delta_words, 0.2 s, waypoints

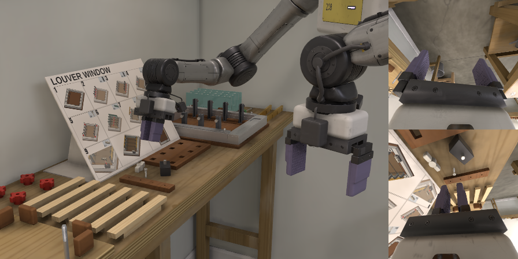R -117 348 1120, -16 94 -29, 86 -1 -52, 17. L 197 255 624, 0 100 0, 66 0 -75, 94. Base. Camera 453, 0 28 96, 100 0 0

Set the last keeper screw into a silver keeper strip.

R left 9 down 13 near 23 ccw 1 open 4 B500500500
